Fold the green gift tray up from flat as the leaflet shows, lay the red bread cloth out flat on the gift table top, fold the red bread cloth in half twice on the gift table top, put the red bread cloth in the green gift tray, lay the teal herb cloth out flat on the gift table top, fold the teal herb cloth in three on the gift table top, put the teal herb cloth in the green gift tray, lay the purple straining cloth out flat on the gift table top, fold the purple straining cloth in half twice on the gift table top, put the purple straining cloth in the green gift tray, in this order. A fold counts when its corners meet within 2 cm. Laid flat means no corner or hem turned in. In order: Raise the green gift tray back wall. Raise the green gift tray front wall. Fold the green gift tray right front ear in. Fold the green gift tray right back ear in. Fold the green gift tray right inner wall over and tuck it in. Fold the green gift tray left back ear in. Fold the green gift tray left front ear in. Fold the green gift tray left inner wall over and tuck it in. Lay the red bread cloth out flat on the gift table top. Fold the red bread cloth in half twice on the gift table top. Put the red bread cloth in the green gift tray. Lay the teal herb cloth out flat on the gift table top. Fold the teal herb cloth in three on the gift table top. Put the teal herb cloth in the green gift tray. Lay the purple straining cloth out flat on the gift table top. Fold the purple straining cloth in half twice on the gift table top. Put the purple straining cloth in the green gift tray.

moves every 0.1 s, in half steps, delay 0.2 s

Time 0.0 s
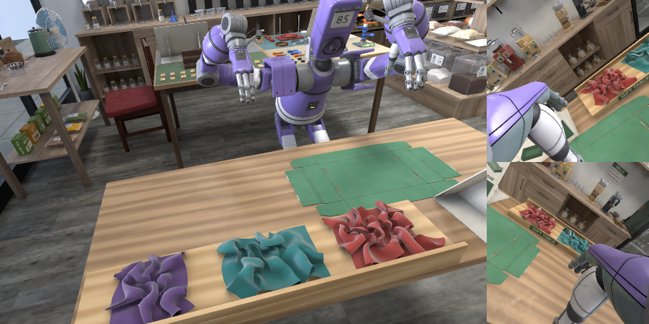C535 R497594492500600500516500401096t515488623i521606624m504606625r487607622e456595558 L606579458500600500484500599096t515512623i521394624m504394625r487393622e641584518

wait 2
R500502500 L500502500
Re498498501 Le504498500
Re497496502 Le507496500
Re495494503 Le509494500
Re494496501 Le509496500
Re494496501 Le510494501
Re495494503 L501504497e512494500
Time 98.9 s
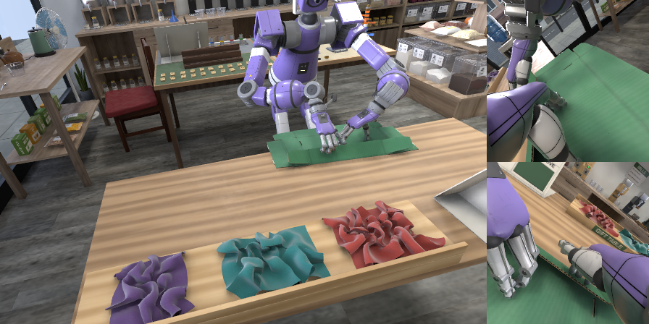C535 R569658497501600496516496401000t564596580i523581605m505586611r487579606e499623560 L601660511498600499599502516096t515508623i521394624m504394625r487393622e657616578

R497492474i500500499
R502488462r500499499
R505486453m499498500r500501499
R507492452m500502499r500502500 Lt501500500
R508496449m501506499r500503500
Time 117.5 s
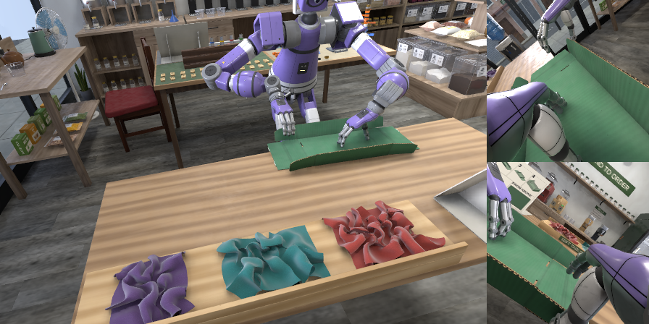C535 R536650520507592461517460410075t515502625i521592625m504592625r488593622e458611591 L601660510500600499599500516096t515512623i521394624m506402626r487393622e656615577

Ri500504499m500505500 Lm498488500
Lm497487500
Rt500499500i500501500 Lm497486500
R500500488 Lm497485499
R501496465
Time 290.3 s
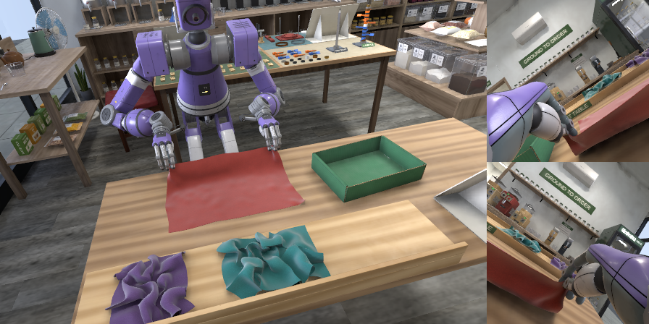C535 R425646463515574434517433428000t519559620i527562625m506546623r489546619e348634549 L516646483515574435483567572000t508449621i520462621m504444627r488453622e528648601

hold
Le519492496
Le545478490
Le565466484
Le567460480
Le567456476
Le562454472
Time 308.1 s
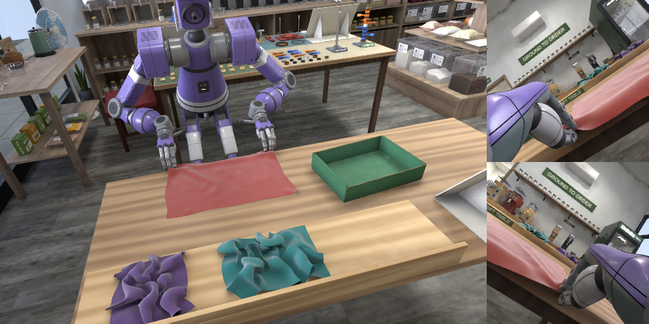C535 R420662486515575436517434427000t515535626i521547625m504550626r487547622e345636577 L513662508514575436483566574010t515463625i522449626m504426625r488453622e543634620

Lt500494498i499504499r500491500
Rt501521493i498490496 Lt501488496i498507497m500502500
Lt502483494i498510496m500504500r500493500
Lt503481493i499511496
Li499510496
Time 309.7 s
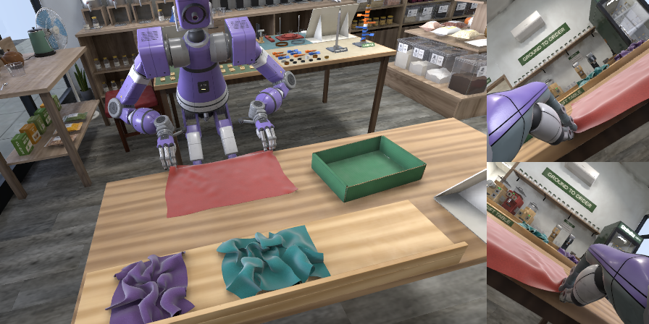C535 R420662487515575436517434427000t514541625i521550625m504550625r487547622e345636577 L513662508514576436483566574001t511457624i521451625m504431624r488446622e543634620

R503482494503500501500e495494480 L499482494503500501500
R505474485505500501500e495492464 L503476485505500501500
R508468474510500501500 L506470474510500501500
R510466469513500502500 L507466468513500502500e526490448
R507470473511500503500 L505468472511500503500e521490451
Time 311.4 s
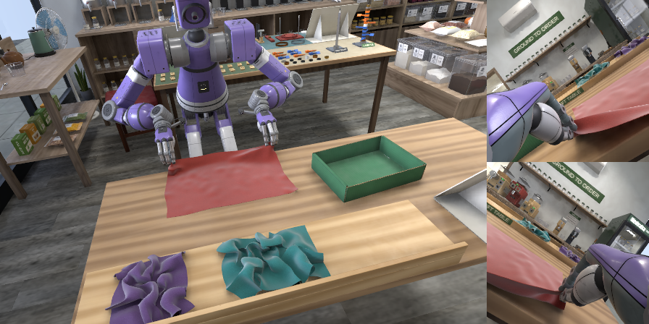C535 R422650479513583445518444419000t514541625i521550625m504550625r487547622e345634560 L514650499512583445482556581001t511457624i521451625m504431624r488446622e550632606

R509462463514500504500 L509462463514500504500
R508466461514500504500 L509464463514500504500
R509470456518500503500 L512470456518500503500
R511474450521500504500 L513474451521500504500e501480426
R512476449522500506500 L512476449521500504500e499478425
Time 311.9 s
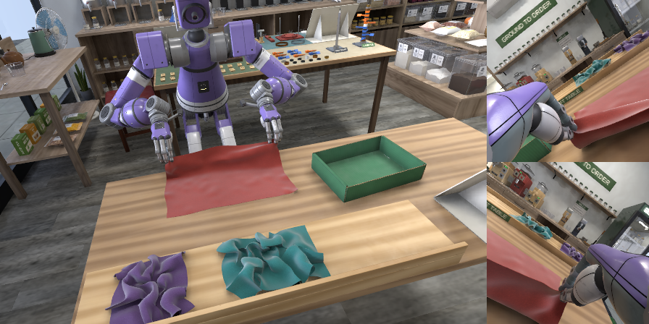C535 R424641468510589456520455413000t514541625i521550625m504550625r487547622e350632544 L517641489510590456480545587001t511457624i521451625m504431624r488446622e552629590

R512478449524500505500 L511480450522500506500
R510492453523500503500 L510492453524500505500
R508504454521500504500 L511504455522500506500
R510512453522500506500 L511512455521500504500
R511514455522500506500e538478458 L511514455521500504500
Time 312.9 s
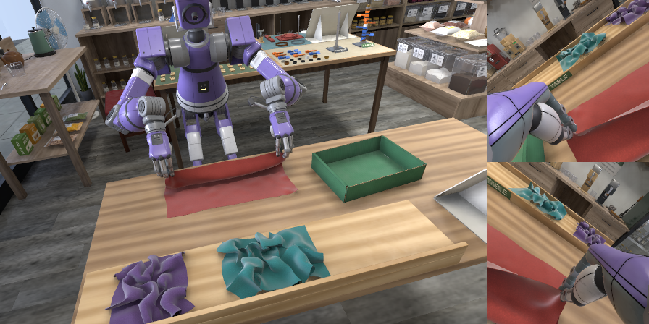C535 R430641445502600495522495403000t514542625i521550626m504551625r487547622e371623517 L522641466501600495478505597000t510456624i521451625m504431624r488446622e545621557

R509530463514500504500 L510530465513500502500
R508530466513500502500 L511530466513500502500
R506528467511500503500 L508528466513500502500
R505528465511502503500 L507528464510500501500
R508528466508502502500 L508528466508500502500
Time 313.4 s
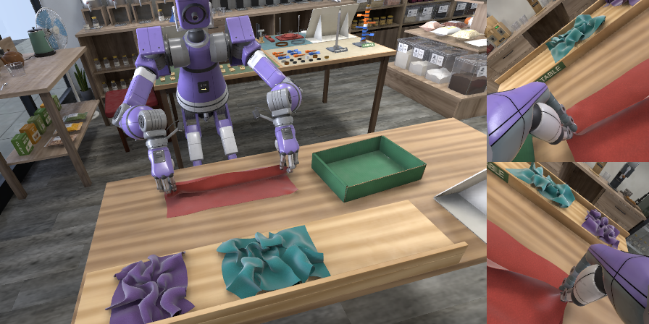C535 R432649436498600509522509403000t514542625i521550626m504551625r487547622e381619511 L524649457498600509478491597000t510456624i521451625m504431624r488446622e538618547

R507524475506500503500 L507524475507500500500
R504518484505500501500 L504518484504498500500
R501514486503500501500 L504514486503498501500
R502514487503500501500 L502512487503500501500
R502508492 L502508492
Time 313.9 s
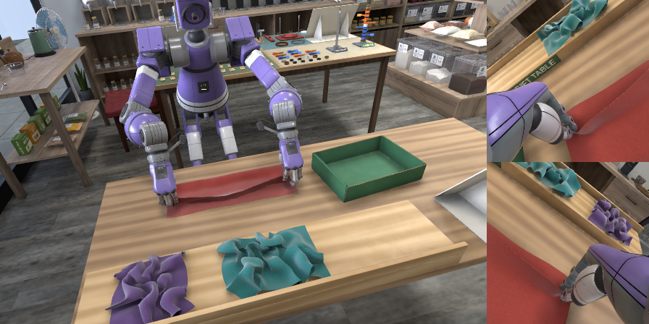C535 R433656429496598517522518404000t514542625i521550626m504551625r487547622e390615506 L526656449496598517478483596000t510455624i521451625m504431624r488446622e531614539

R501502497
R500500500500500500500 L500500500500500500500
hold
R500500500
hold
hold
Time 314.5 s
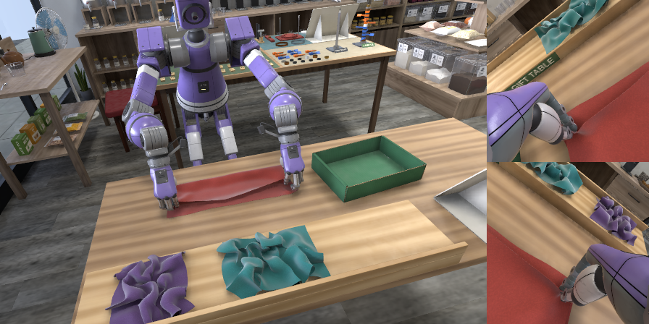C535 R434658427496598519522519404000t514542625i521550626m504551625r487547622e393614506 L526658448496598519478481596000t510455624i521451625m504431624r488446622e529613536

hold
R500502496 L501500495
R501502490498500501500 L502502492497500499500
R503502489497500499500 L503504489
R503502489497500499500 L504506491497500499500
R502502492495500499500t502511496i499493497m500499499r500503500 L501502490495500499500t506492497i499505498m500503501r500499500
R502500492492500498500t502505498i499498499m500500499r500504500 L500500493492500498500t505501500i500495501m500507502r500497500
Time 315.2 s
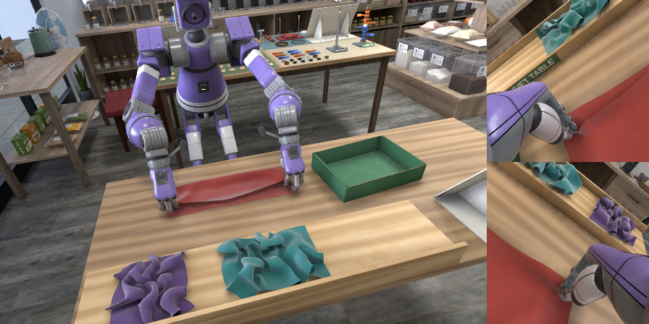C535 R434658425496598518522518404000t514542625i521550626m504551625r487547622e394613505 L527658446496598518478482596000t510455624i521451625m504431624r488446622e528612536

R500500493490500499500t501494499i500508500m500507500r500510500 L501500495492500498500t505513501i500486501m500505501r500491500
R502500492490500499500t502500499i500506501m500502500r500504500 L503500494492500498500t505508501i500490500m500509500r500497500
R501502490492500498500t503494500i500510499m500507501r500507500 L503500489490500499500t505513500i499484499m500501499r500494500
R502502487492500498500t502497500i500505498m500503500r500503500 L504500486490500499500t501503500i500497499m500502500r500501500
R502502483489500497500t500492500i500507499m500508500r500508500 L504502484492500498500t500506500i500494500m500495500r500494500
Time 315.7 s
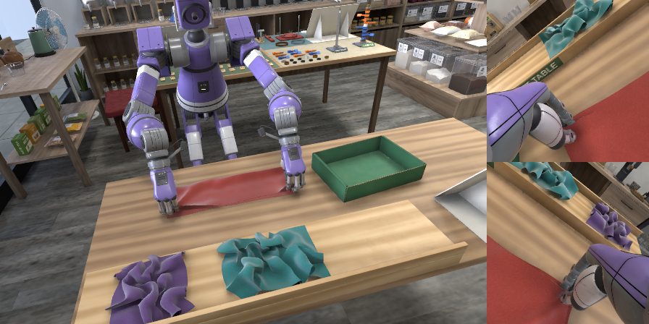C535 R434658423497599511522511403001t514539624i521554626m504555625r487555622e393614506 L527658444498599511478488597009t514464624i521443626m504438625r488439622e528613537

R503502482489500497500t500497500i500502500m500502500r500503500 L504502484492500498500i500499500r500496500
R502498483492500498500t500493500i500506501m500507500r500507500 L504498484489500497500t500506500i500495500m500494500r500493500
R502494483492500498500t500496500i500503500m500503500r500504500 L507496484489500497500t500502500i500499500m500498500r500498500
R502492483490500499500t500493500i500506500m500507500r500507500 L507494484490500499500t500503500i500497500m500497500r500497500
R501490486490500499500t500497500i500502500m500502500r500503500 L505490485490500499500t500502500i500498500m500497500
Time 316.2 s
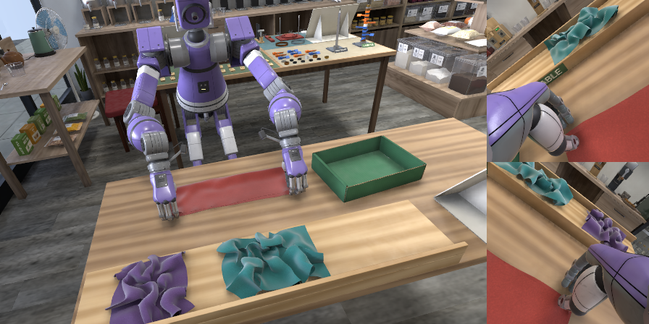C535 R435659418500600503522503403014t515532624i521562625m504561625r487562622e393615506 L529658439500600502478498598022t515472624i521435625m504435625r487434622e528614537

R499474498489500497500t500496500i500504500m500504500r500504500 L503476498489500497500
R494458510486500496500 L504458511486500496500t500502500r500499500
R489450518486500496500m500503500r500502500 L502450520486500496500i500499500r500499500e537508532
R491454517487500498500 L500452521489500497500
R494472510t500499500 L500470512493500500500
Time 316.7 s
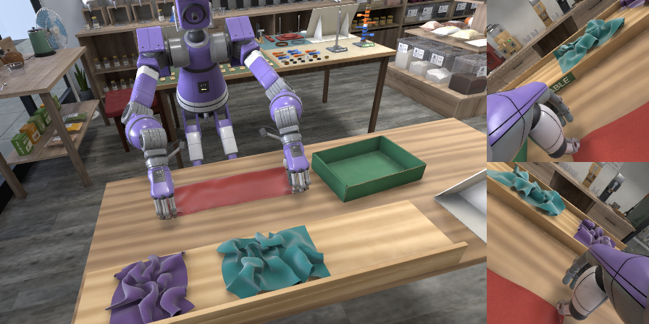C535 R435654416501600494522494403026t515526624i521568625m504567625r487568622e390616507 L530654437502600494478506597028t515475624i521432625m504431625r487431622e531615539

R499492503497500499500
hold
hold
R501504513509512500500m500499500
R502508529516524500500t500504500r500499500
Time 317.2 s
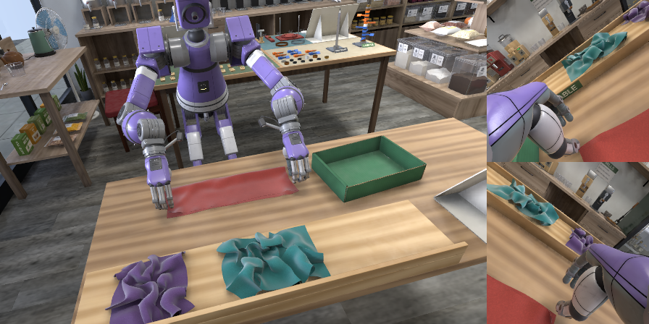C535 R434646418503599486522486403030t515525624i521569625m504570625r487569622e385618509 L530646440503599486478514597030t515476624i521431625m504431625r487430622e535616543

R504510535519528501500t500501500m500498500e512500498
R506510535519530501500t500502500m500499500r500498500e514498497
R504510532519530501500t501506499i500497500m500498500
R503510533519528501500t500501500
R503510533521528500500t500502500i500499500r500499500
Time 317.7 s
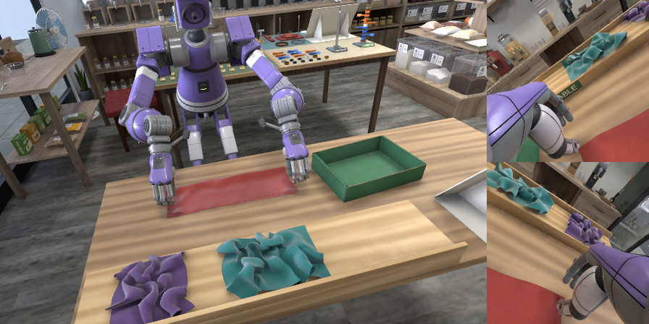C535 R434648425502600498502498400027t515526624i521569625m504568625r487568622e388618509 L530646440503599486478514597030t515476624i521431625m504431625r487430622e535616543

R502512531519528501500t500498501m500499500
R501518518513522499500t500501500i500500501
R500526504509514500500t500506499i500497500m500498500r500499500
R499530498506512499500t500499500i500501500m500501500
R500528496504510500500t500498500i500499500m500499500
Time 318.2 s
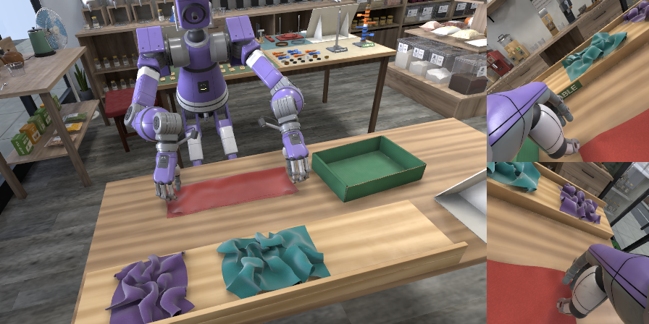C535 R435652434504599513478514403023t515528624i521567625m504566625r487567622e393619508 L530646440503599486478514597030t515476624i521431625m504431625r487430622e535616543

R499518489503506501500
R495508482500502500500m500499500
R493504479
R491506480
R495510482
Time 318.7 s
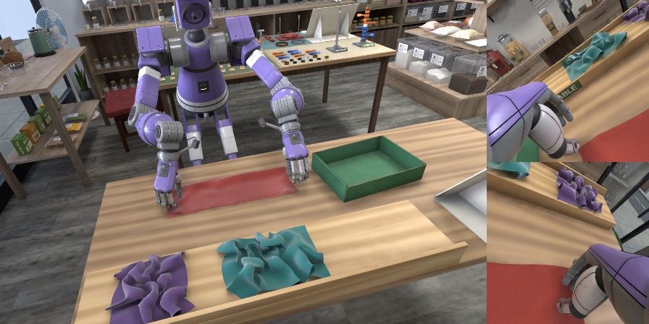C535 R434657431505598517471518406022t515528624i521566625m504565625r487566622e396618508 L530646440503599486478514597030t515476624i521431625m504431625r487430622e535616543

R495512487
R494508490
R495504491
R498502492
R498502492
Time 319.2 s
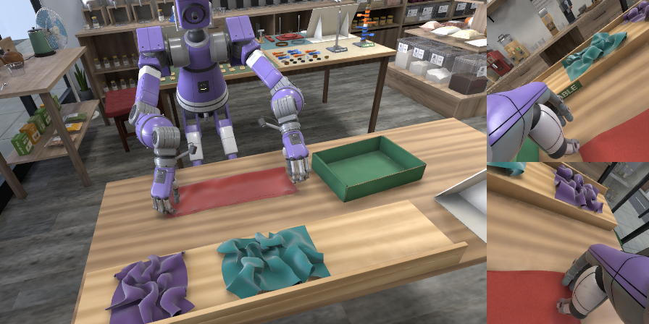C535 R433659427505598517471518406022t515528624i521565625m504565625r487566622e398616507 L530646440503599486478514597030t515476624i521431625m504431625r487430622e535616543

hold
hold
Ri500502500
Ri500503500
Ri500503501
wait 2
R498486501498500501500i500503501m500501501
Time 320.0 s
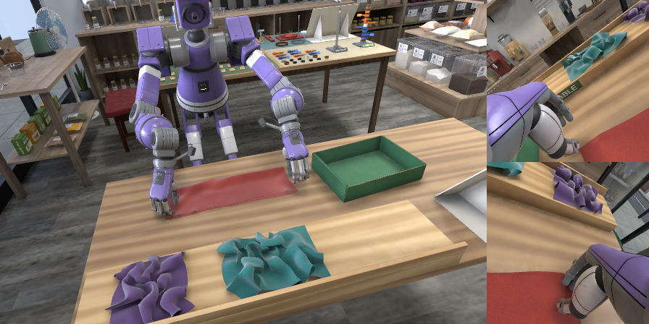C535 R432660426505598517471517406022t515528624i521565625m504565625r487566622e399615506 L530646440503599486478514597030t515476624i521431625m504431625r487430622e535616543

R499472503497500502500t500499500i500504500m500501500r500501500
R501464502496500500500i500501500m500501500
R501464502496500500500m500501500
R502470508492492502500t500499500r500501500
R503476514489482501500m500502500r500501500
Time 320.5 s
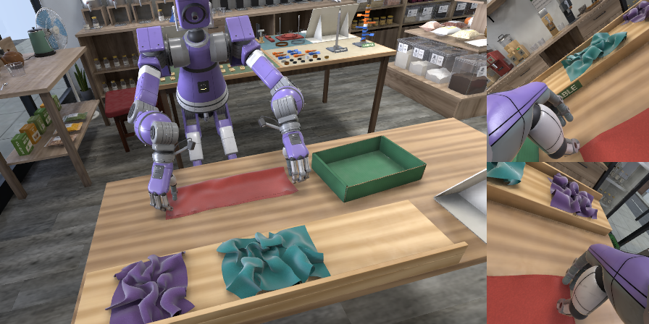C535 R432654426505599514471515405024t515527624i521568626m504566625r487567622e397615506 L530646440503599486478514597030t515476624i521431625m504431625r487430622e535616543

R501482518489476501500
R500482516488476502500t500498501i500501500r500501500
R502482515488476502500
R503482514489478501500t500499500
R503488510494486501500
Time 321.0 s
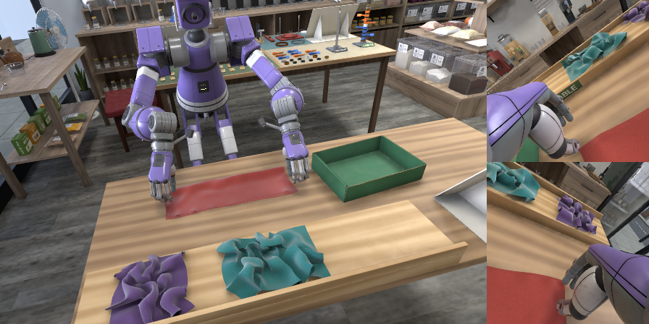C535 R432648430501600504488504401027t515526624i521568626m504568625r487568622e390618509 L530646440503599486478514597030t515476624i521431625m504431625r487430622e535616543

hold
hold
hold
R493496504499488498500m500501500r500501500e478496501 L477492513502510499500
R487492510497474499500t500499500 L453484527502522499500
R484488512497468499500 L443478533502528499500
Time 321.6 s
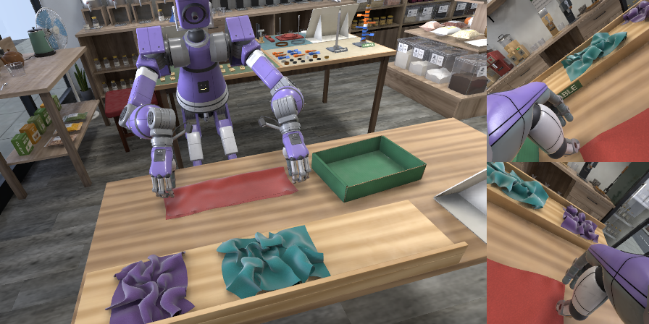C535 R433646431500600500496500400028t515525624i521568626m504568625r487568622e386620510 L530646440503599486478514597030t515476624i521431625m504431625r487430622e535616543

R484488512496468498500i500501499 L445478533503528501500
R485490511496470498500i500501500 L446482531503528501500
R484490512497470499500m500501500r500501500 L446482531503528501500
R485488511497470499500i500501500 L447480532503528501500
R485490511497470499500t500499500 L445482533503528501500m500499500r500499500
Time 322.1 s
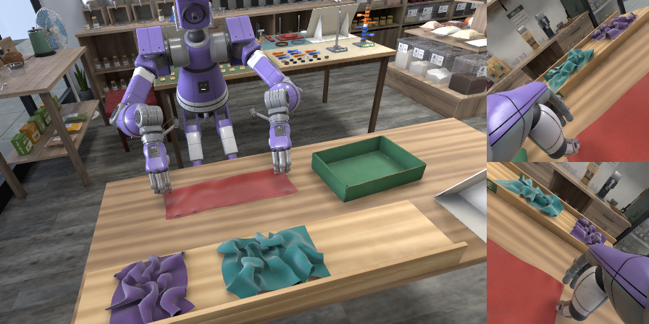C535 R429643434501600497522497403029t515525624i521569625m504569625r487569622e376620513 L517641448501599487501512599030t515476624i521431625m504431625r487430622e538618547

R485490511496468498500 L437486531503528501500
R484490512496468498500 L432492530503528501500
R482494517497468499500 L425496529503526501500
R483500526500468500500 L418498530503526501500
R483500531500468500500 L418500530502528499500
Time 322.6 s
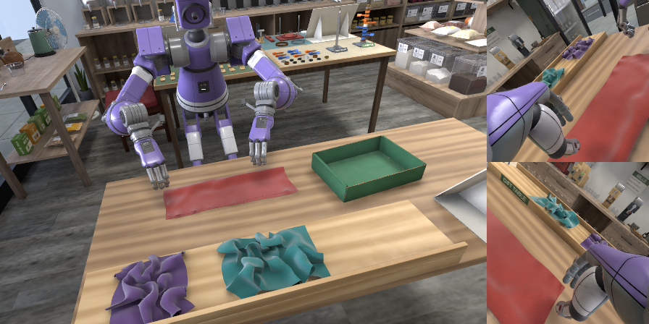C535 R425640437504600494549493413031t515524624i521570625m504570625r487570622e368618515 L501637456498599489526511596030t515476624i521431625m504430625r487429622e538618548

R483500531500466500500 L420500529502528499500e483500487
R483502531502464499500 L420502529503528501500
R484502528502466499500 L420500529503526501500
R482504529502466499500 L417500529502526499500
R482504529500466500500 L421498527502526499500
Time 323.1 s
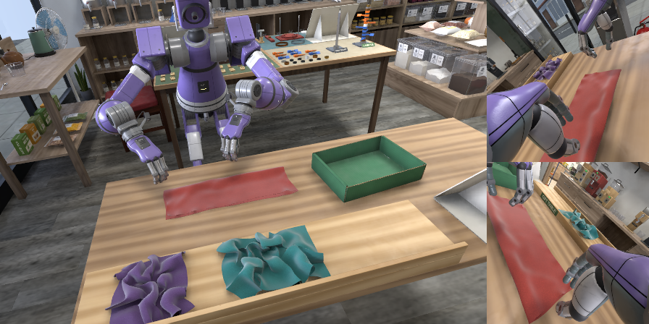C535 R421640443505600494571493430031t515524624i521570625m504570625r487570622e360617519 L481637464496600491547509588030t515476624i521431625m504430625r487429622e534620545

R480504530500466500500 L418500530502528499500
R483502531503466501500 L418498530500528500500
R485502530503466501500 L417502529503526501500
R485502527500466500500 L421506527502526499500
R490506522500470500500 L423510523502526499500
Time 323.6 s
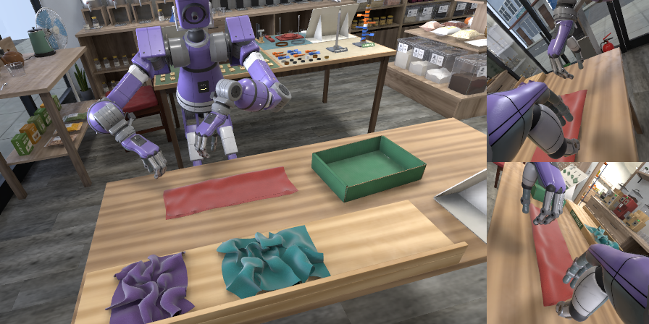C535 R416641452507600497591493459031t515524624i521570625m504570625r487570622e355616522 L457637473495600494570507571030t515476624i521431625m504430625r487429622e525621540

R496508516501474502500 L426512519502524499500
R499508514501474502500 L426514519502524499500
R500508516501474502500 L428514518501524497500
R500508516501474502500 L430514519501524497500
R499508514501474502500 L429514520502524499500
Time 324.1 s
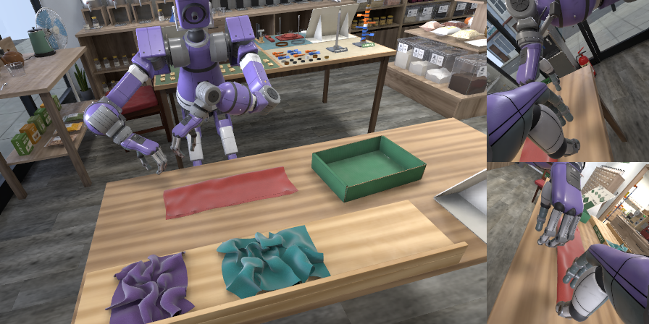C535 R414642458507600499599493486031t515524624i521570625m504570625r487570622e355615522 L436640479496600497585505553030t515476624i521431625m504430625r487429622e513621534

R501508513500474500500 L427514521502524499500
R501508513500474500500 L427512521499524498500e457480481
R499508514501474502500 L427512521499524498500e463464475
R499506514501476502500 L432512518502522499500e463460475
R500504507500486500500 L456508511502514499500e475474484
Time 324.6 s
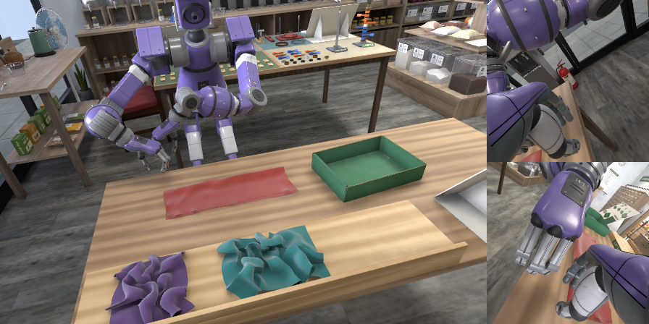C535 R414645462506600500599494511031t515524624i521570625m504570625r487570622e357615520 L416644485498600499595503533030t515476624i521431625m504430625r487429622e500619530

R499502503500496500500
hold
R500500500
B501500500
B508502500
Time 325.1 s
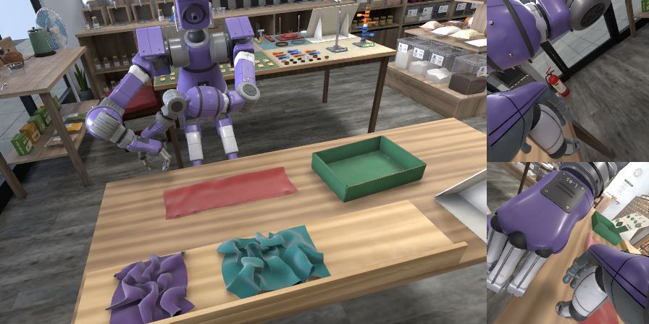C535 R414645464505600501597494522031t515524624i521570625m504570625r487570622e359615519 L407645487499600499597501522030t515476624i521431625m504430625r487429622e494613527

L500500500 B521506500
B536510500
B548512499
B555514499
B557515499
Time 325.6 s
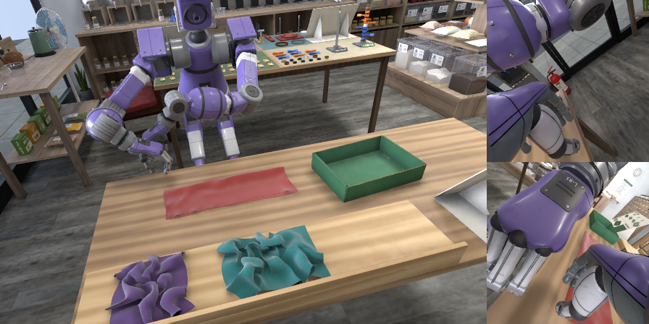C535 R417645457506600501597494522031t515524624i521570625m504570625r487570622e362615511 L411645481499600499597501523030t515476624i521431625m504430625r487429622e498613519

B553514500
B545512500
B534509500
B520505500
hold
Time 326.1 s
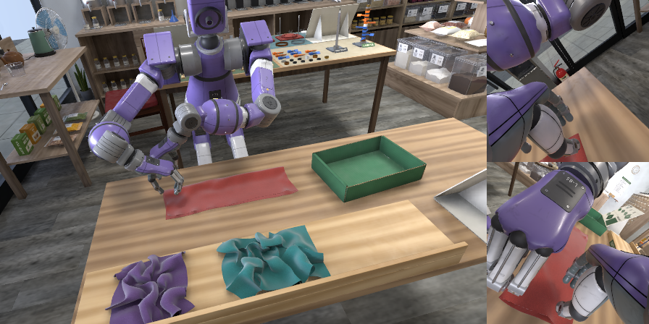C535 R431646430505600501598495521031t515524624i521570625m504570625r487570622e376615485 L425645453498600500597502522030t515476624i521431625m504430625r487429622e512613493

hold
hold
hold
hold
hold
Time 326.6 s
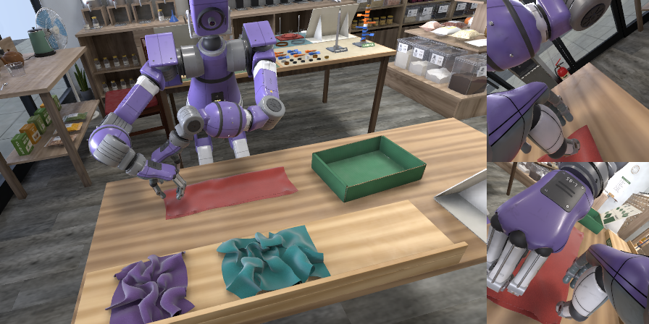C535 R433645426505600501598495521031t515524624i521570625m504570625r487570622e378615481 L426645450499600499597502522030t515476624i521431625m504430625r487429622e514613489

hold
R499520498 L498520501e504500500
R500540496 L497542499e506498499
R501548495 L498550497e506496499
R501546495 L498548497e504496500
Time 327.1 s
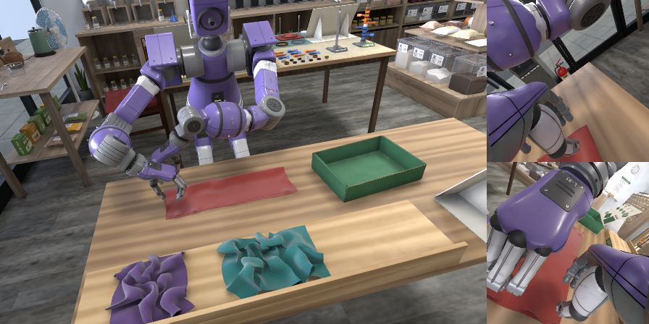C535 R433647426505600501598495521031t515524624i521570625m504570625r487570622e378616481 L426647450499600499597502522030t515476624i521431625m504430625r487429622e514613488

R501536497 L499536498e504498500
R499528498 L500526500e503498498
R499524498 L500522500e503498498
R500520500 L500522500e502498499
R501512502 L500514500e502498499
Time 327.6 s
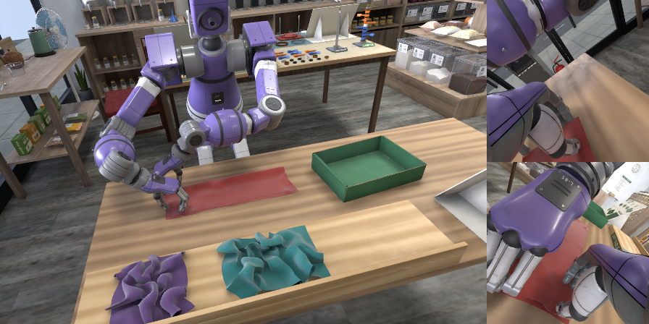C535 R433658425505600501598494521031t515524624i521570625m504570625r487570622e380619482 L426658449499600499597501522030t515476624i521431625m504430625r487429622e515612488

hold
Lt500501500
hold
Rt501502500i500498500m500498500r500498500 Lt500499500i500501500m500502500r500502500
Rt501504500r500494500 Lt501494499i500503499r500506500
Rt501501500r500498500 Lt501486497i500507498m500503499
